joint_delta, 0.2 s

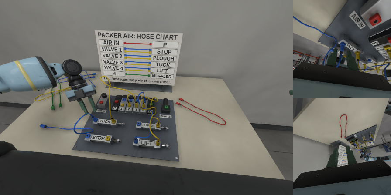R joints 104 84 -71 75 134 -88 -77, 464 -519 251, 26 70 -67, -94 34 0, 25. L joints 116 58 -107 92 123 -92 -120, 415 312 102, -51 -31 -80, 50 -86 2, 29. Torso joints 434. Base. Head 5 50. Camera 175 7 521, 64 6 -76, 9 -100 0

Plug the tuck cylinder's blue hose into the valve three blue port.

R500500500501500500500500 L529495520453503443492500 B500500500
